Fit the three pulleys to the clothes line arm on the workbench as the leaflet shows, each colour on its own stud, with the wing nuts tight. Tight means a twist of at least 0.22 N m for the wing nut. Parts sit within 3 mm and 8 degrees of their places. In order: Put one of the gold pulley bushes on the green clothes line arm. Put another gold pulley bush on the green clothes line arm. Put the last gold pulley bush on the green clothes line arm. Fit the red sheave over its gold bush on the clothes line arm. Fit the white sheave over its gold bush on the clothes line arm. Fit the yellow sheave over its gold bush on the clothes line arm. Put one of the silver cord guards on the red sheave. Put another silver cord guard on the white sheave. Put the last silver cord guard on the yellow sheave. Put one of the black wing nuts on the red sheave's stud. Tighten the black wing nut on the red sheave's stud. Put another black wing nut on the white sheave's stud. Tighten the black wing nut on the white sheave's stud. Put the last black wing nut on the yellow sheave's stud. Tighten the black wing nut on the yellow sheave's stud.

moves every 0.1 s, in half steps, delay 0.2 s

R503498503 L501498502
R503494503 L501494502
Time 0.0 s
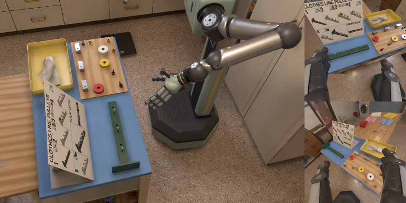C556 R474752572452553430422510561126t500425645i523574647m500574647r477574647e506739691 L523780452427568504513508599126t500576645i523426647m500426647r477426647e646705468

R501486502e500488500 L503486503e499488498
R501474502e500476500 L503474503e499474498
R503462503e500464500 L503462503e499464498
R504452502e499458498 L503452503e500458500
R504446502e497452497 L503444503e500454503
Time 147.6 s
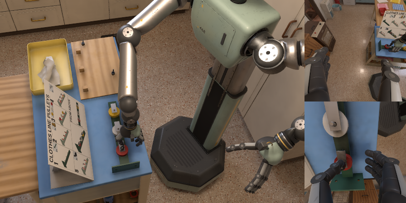C556 R501840420499600499597501524055t500461645i523533647m500533647r477533646e496735486 L591740348432568473470508595126t500576645i523426647m500426647r477426647e695665414

R504498458t500504500
R487498464t500503500
R470498475
R460498491t500499500
R459498507
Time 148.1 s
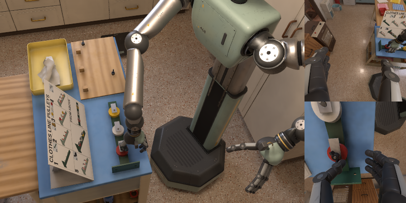C556 R501840410500600499597500524047t500468645i523533647m500533647r477533646e505735477 L591740348432568473469508595126t500576645i523426647m500426647r477426647e695665414

R465498523t500496500
R475498536
R490498542t500495500
R505498545
R523498538t500497500e471494528
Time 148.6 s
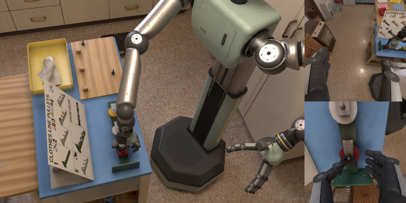C556 R494840414500600499597501524049t500467645i523533647m500533647r477533646e500734482 L591740348432568473470508595126t500576645i523426647m500426647r477426647e696665414

R534498526
R540500509t500501500
R542500494t500503500
R535500480t500505500
R523500468
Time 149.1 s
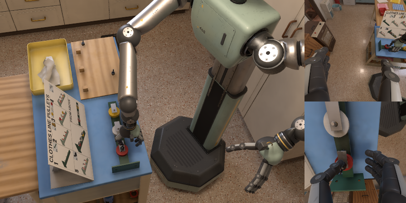C556 R500840420499600499597501524055t500461645i523533647m500533647r477533646e496734486 L591740348432568473470508595126t500576645i523426647m500426647r477426647e696665415

R507498458t500505500
R490498462
R475498472
R463498486
R460498504
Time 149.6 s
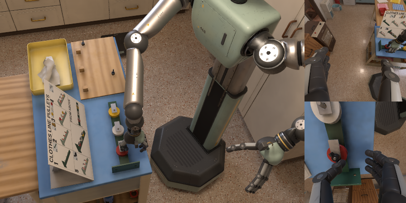C556 R503840411500600499597500524048t500468645i523533647m500533647r477533646e505734477 L591740348432568473469508595126t500576645i523426647m500426647r477426647e695665414

R463498517t500497500
R475498517500500500500t500496501
hold
Rt500495501
hold
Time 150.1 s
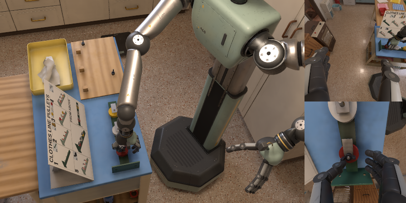C556 R495840412500600499597500524048t500468645i523533647m500533647r477533646e504734478 L591740348432568473469508595126t500576645i523426647m500426647r477426647e696665415

Rt500501500i500498500m500498500r500499500
R497498503500504500500t500505500i500495500m500495500r500495500
R494500502503506500500t500507500i500493500m500493500r500494500
R493500501503506500500t500509500i500491500m500491500r500491500
R493498501503506500500t500511500i500490500m500490500r500490500
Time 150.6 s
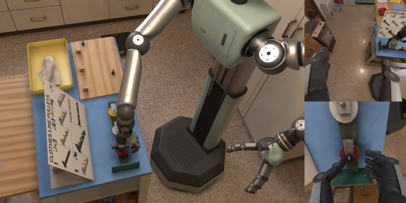C556 R494840411500600500598500522043t500470645i523529647m500529647r477529646e506734477 L591740348432568473469508595126t500576645i523426647m500426647r477426647e696665415

R494498502t500512500i500489500m500489500r500489500
R494500502t500503499i500499500m500499500r500499500
R494500502t500510497i500495499m500495499r500496499
R494498502500506500500t500519492i500490497m500490497r500491497
R494498502498534501500t500528486i500483494m500483494r500484495
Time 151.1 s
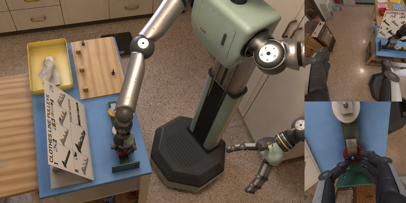C556 R492840410500600501598500519023t500479645i523520647m500520647r477520646e510735474 L591740348432568473470508595126t500576645i523426647m500426647r477426647e695665415

R494498502498562501500t500519491i500489496m500488496r500489497
R494498505500574500500t500507498i500495499m500495499r500495499
R495498507500580500500t500505498
R496498508500580500500
R496498508500578500500t500504499m500498500r500501501
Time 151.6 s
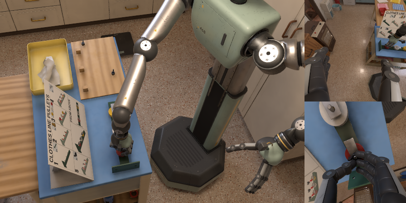C556 R489840410500600501597501474000t500495640i523510644m500509644r477507643e514737472 L590740348432568473470508595126t500576645i523426647m500426647r477426647e695665415

R496498508498578501500t500502499i500498500m500499500r500502501e495506504
R498498510498580501500t500499500i500501500m500501500r500503501
R498500510497578500500t500497502i500502501m500503501r500504502
R498500510499578498500t500495503i500504501m500504501r500505502
R499498511500578500500t500494503
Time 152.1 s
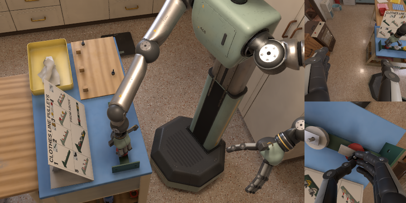C556 R488840411500600501547501412000t500494640i523509644m500510645r477510644e512738473 L591740348432568473470508595126t500576645i523426647m500426647r477426647e695665414

R499500511498576501500t500493503i500505502m500503501r500503501
R499500508498548501500t500492503r500503501
R499500506499518498500i500506502
Rt500492503m500501500
hold
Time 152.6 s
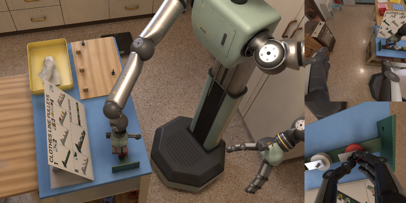C556 R488840413500600501501501400004t500493641i523508644m500514646r477515646e510740476 L591740348432568473470508595126t500576645i523426647m500426647r477426647e696665414

R500500503498500501500m500501500
R500500503498486501500t500489503i500509502m500503500r500503500
R500496503500472500500t500485504i500514503m500507501r500507500
R500482503500478500500t500481504i500516502m500510501r500509500
R501466502t500493503i500506502m500501501r500500501
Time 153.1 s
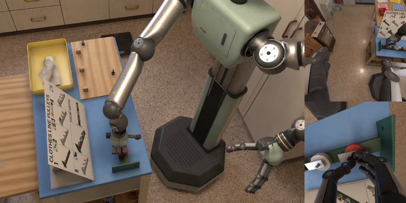C556 R488840413500600501512501401012t500487643i523512645m500517646r477518646e510740476 L591740348432568473470508595126t500576645i523426647m500426647r477426647e695665414

R500462516494500502500t500494501i500505501m500501500r500501500
R497464528489500506500t500495500i500505500m500503500r500502500
R493468536488502507500m500505500r500505500
R496470537488502507500t500499500i500500499m500501500r500501500
R494480553485502510500t500498500i500501500m500502500r500502500
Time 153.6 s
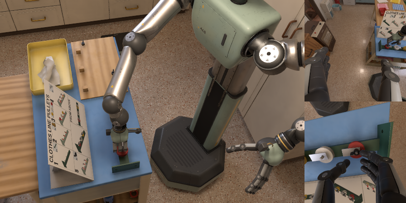C556 R487832416496600495515496401030t500475645i523524647m500523647r477523647e496742491 L590740348432568473470508595126t500576645i523426647m500426647r477426647e696665415

R490490577482502512500t500498500i500502500m500502500r500502500
R487498598480502514500t500497500m500503500r500503500
R485498605481502515500i500503500
R486500609484504515500t500497500i500502500m500502500r500502500
R486500609487504516500t500498500
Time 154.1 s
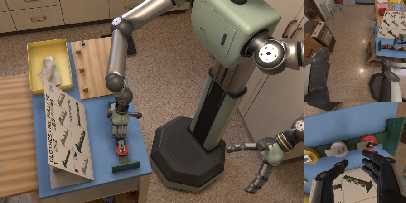C556 R484829437484596479514482403036t500472645i523526646m500526647r477526647e484748524 L591740348432568473470508595126t500576645i523426647m500426647r477426647e696665415

R486498607489506514500t500498500i500502500m500502500r500502500
R483498603493506513500
R483500603497506513500t500498500i500502500m500502500r500502500
R483500606500506510500
R483500606505506506500t500498500m500502500r500502500e509468588
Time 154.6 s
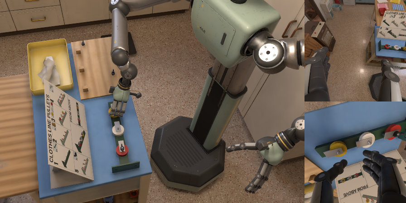C556 R479829465470591473512475404041t500470645i523528646m500528647r477528647e484747558 L591740348432568473470508595126t500576645i523426647m500426647r477426647e695665414

R482498605508506504500i500501500e509464575
R482498605511506501500i500502500m500502500e511464568
R483500603513506497500t500499500e513466561
R482500605515508493500t500498500i500502500r500502500e512462557
R482498602515506490500
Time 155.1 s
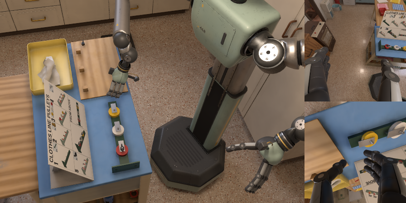C556 R475829494466592482507483402044t500469645i523530646m500530647r477530647e487738579 L591740348432568473470508595126t500576645i523426647m500426647r477426647e695665414

R481498603514506486500t500498500m500502500
R479498604515506483500i500501500
R479500602514506479500t500498500i500502500r500502500
R481504598511504476500
R484518579509504472500r500501500
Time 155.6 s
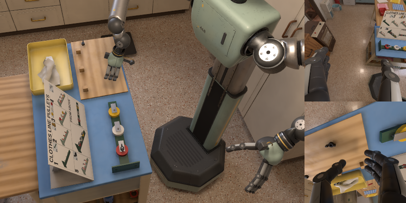C556 R470829522479598496500496400048t500467645i523532646m500532647r477532647e493727592 L591740348432568473470508595126t500576645i523426647m500426647r477426647e695665414

R488538548505504471500
R492546522502502477500
R498542507
R501530502500500497500
hold
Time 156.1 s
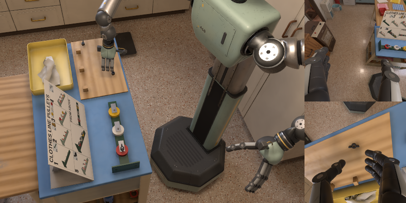C556 R467837534499600500497500400049t500466645i523533646m500532647r477533647e493728592 L590740348432568473469508595126t500576645i523426647m500426647r477426647e695665414

hold
hold
hold
hold
hold
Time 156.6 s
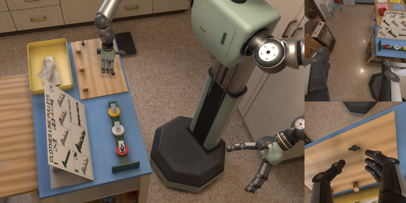C556 R468840534500600500497500400049t500466645i523533646m500532647r477533647e493729592 L591740348432568473470508595126t500576645i523426647m500426647r477426647e695665414

R500500497
hold
hold
hold
R513508503
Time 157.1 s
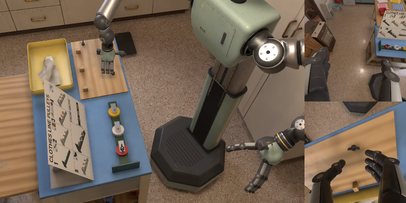C556 R467840534500600500497500400049t500466645i523533646m500532647r477533647e493729592 L591740348432568473470508595126t500576645i523426647m500426647r477426647e695665414

R523520502500498500500
R527530501500496500500
R524532501
R515532503501498502500
R504528502t500502500i500499500m500498500r500498500
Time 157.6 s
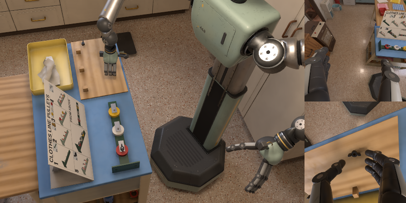C556 R473847534500600501499501400049t500466645i523533646m500532647r477533647e493732591 L591740348432568473470508595126t500576645i523426647m500426647r477426647e695665414

R501518502t500505500i500495500m500494500r500495500
R501506502t500509500i500492500r500495500
Rt500505500i500495500m500494500r500494500
Rt500505500i500495500m500494500r500494500
Rt500504500i500495500r500494500
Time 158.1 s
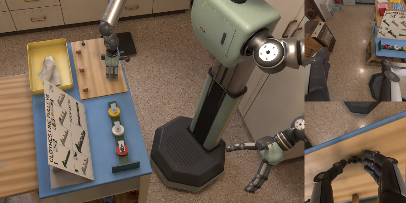C556 R473850534500600501499501400038t500471645i523527646m500527647r477528647e493734590 L590740348432568473470508595126t500576645i523426647m500426647r477426647e695665414

Rt500506499i500497500m500497499r500497499
Rt500514496i500494499m500493498r500495498
Rt500521492i500492497m500489496r500492497
Rt500518493m500488496
Rt500515495i500494498m500483495r500494498
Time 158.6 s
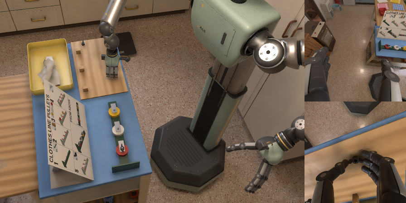C556 R473850534500600501499501400032t500479643i523519645m500528647r477519645e493734590 L590740348432568473470508595126t500576645i523426647m500426647r477426647e695665414

Rt500509498i500498500m500484497r500498500
Rt500506499i500500501m500485497r500500501
Rt500504499i500502501m500486497r500502501
Rt500502499i500503501m500488497r500503501
Rt500501500i500504501m500489498r500504501
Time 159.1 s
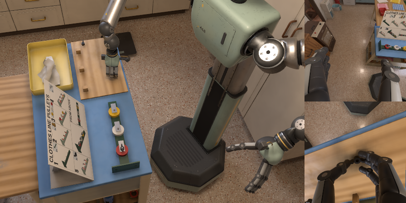C556 R473850534500600501499501400032t500479644i523516644m500529648r477516645e493734590 L590740348432568473470508595126t500576645i523426647m500426647r477426647e695665414

Rt500500501i500504501m500491498r500504501
Rt500501500
Rm500490498
Rm500492499
Rt500504499m500491498
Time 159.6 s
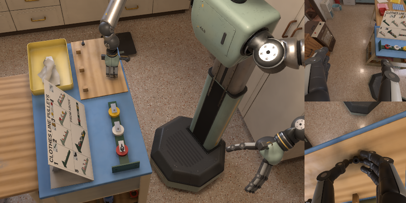C556 R473850534500600501499501400033t500475645i523520646m500526647r477520646e493734590 L590740348432568473470508595126t500576645i523426647m500426647r477426647e695665414

R504490502t500506498
R504472502
R503450500t500507498i500499500r500499500
R502426499m500491498
R505416483499492508500t500507498
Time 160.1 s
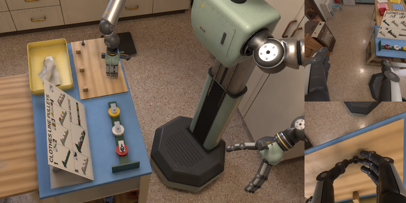C556 R473845534499600501499501400033t500475645i523520646m500526647r477520646e494731592 L590740348432568473470508595126t500576645i523426647m500426647r477426647e695665414

R510424456498476523500
R516448431496462534500e490496488
R518476411496454537500t500506499m500492498
R518494401496450534500t500505499
R518502401498446530500i500501500r500501500
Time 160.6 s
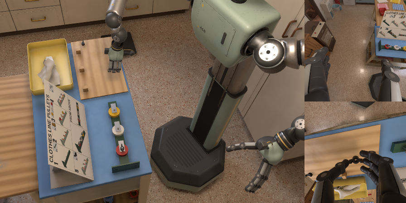C556 R475829520478597495524501403033t500476645i523520645m500526647r477520646e492728592 L591740348432568473469508595126t500576645i523426647m500426647r477426647e695665414

R516502402499444524500t500504499
R516500402502442522500m500493498
R516498402504440517500
R515498403507440512500m500491498e477520434
R514500399513440507500t500505499e469516414
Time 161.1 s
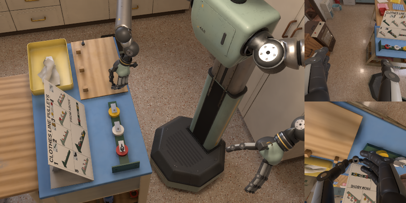C556 R478829489465591479573513433033t500476645i523520646m500526647r477520646e487738578 L591740348432568473470508595126t500576645i523426647m500426647r477426647e695665414

R512500400517442502500i500499500
R512498397520440496500t500506499r500499500
R512498400522444492500
R512498400527446489500m500492498
R514498399529448485500t500504498i500501500m500493498r500501500e494484346
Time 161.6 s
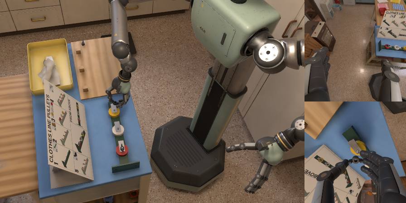C556 R481830461479596479597518485033t500476645i523520645m500526647r477520646e480742551 L590740348432568473469508595126t500576645i523426647m500426647r477426647e695665414

R513500402531454480500t500503499i500502501e503462335
R511506412532458479500t500502500m500494499r500502501e520450327
R507512438525470483500t500503499m500492498e530464365
R503522472t500506499i500499500m500491498r500499500e523492430
R500524497502498499500m500492498
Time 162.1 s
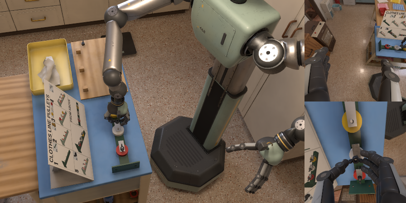C556 R484832439500600501597500523034t500475645i523521646m500526647r477522646e482733509 L591740347432568473469508595126t500576645i523426647m500426647r477426647e695665414

Rt500505499m500493499r500499500
Rt500504499i500500499m500494499
Rt500503499i500501500r500501500
Rt500502499
Ri500502501m500495499r500502500
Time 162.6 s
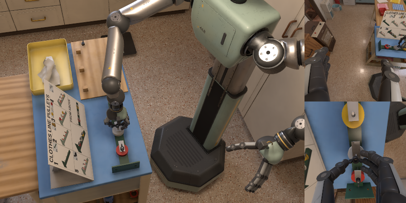C556 R483834440500600500597500523034t500475645i523521646m500526647r477521646e483734507 L591740349432568472469508595126t500576645i523426647m500426647r477426647e696665415

hold
R504500502t500505499i500499500m500493498r500500501
R506504501t500507498m500492498r500498500
R504508502t500508498i500497499m500491498r500497499
R501510502i500498499
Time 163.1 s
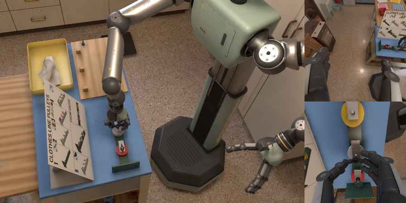C556 R484835439500600501597500523033t500475645i523521646m500525647r477522647e484735507 L591740348432568473470508595126t500576645i523426647m500426647r477426647e696665414

R501512502t500506499i500499500m500493499r500499500
R501512502t500504499i500501500r500501500
R500514503t500503499m500493498
R500514503500506500500i500502500m500493498r500502500
R501508504500544500500t500502499m500494498
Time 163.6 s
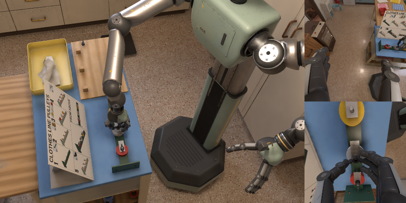C556 R484839439500600501597500523033t500475645i523520646m500526647r477520646e485736506 L591740348432568473470508595126t500576645i523426647m500426647r477426647e696665414

R500502503497584500500
R499502506500600500500t500506499i500499500m500492498r500499500
R501500507500596500500i500498500m500496500
R502498506500560500500t500501500i500499500m500501501r500499500
R501498504t500497500i500501500m500505501r500501500
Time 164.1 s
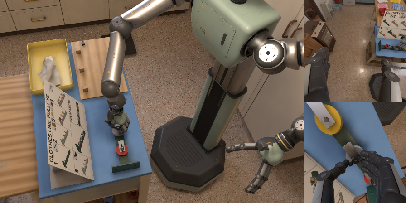C556 R484840439500600500587500451023t500479644i523520646m500519646r477521646e486742508 L591740348432568473470508595126t500576645i523426647m500426647r477426647e695665414

Rt500492500i500506500m500508500r500505500
Rt500490500i500509500m500510500r500509500
Rt500489500i500511500m500510500r500511500
Ri500508501r500509501
hold
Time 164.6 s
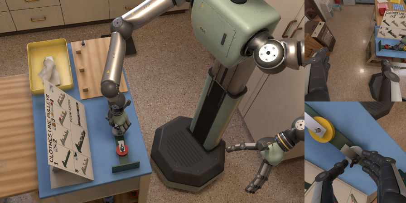C556 R484840439500600501586501448041t500470644i523528646m500529646r477528646e487743508 L591740348432568473469508595126t500576645i523426647m500426647r477426647e696665414

hold
Ri500501500
hold
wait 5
R501498504498494501500
R501496502500458500500
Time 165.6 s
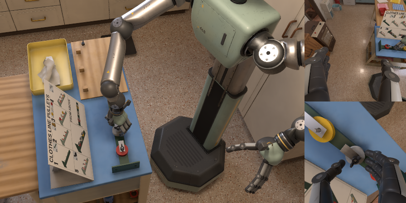C556 R484840439500600501586501449050t500465644i523533647m500533646r477533647e486743508 L591740348432568473470508595126t500576645i523426647m500426647r477426647e696665414

R501492502500418500500
R502492499500398500500
R501498502500402500500
R501498502500440500500
hold
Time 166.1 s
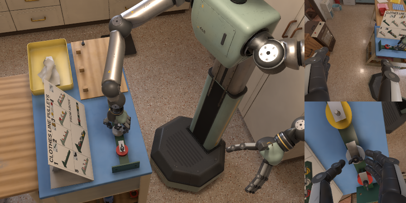C556 R484839439500600501599500514050t500465644i523533647m500533646r477533647e485738506 L591740348432568473469508595126t500576645i523426647m500426647r477426647e696665414

hold
R501500504500500500500
hold
R503500507
R516498526
R530498543e483498537
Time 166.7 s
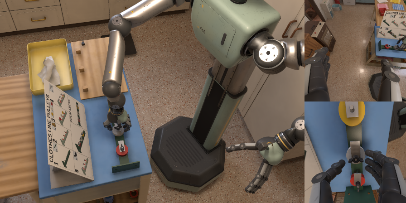C556 R485839440500600501597500523050t500465644i523533647m500533646r477533647e485738506 L591740348432568473470508595126t500576645i523426647m500426647r477426647e696665414

R535498544
R534498532
R537498517
R538498500
R535500482
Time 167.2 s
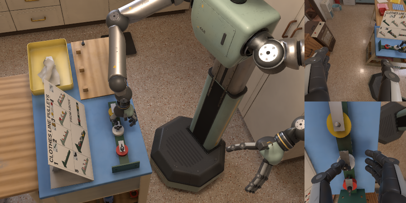C556 R493839447500600500597500523051t500465644i523533647m500533646r477533647e482738514 L591740348432568473469508595126t500576645i523426647m500426647r477426647e696665415

R524500473
R511500466
R498498463
R480498469t500500501
R467498478
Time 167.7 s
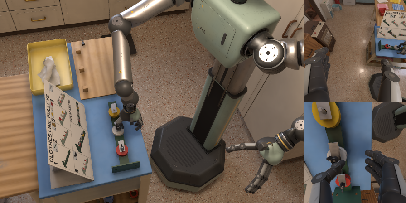C556 R497839439500600501597500523049t500466644i523533647m500533646r477533647e486739506 L591740348432568473470508595126t500576645i523426647m500426647r477426647e695665414

R461498496
R460500511
R466500528t500496501
R479500540
R495498545
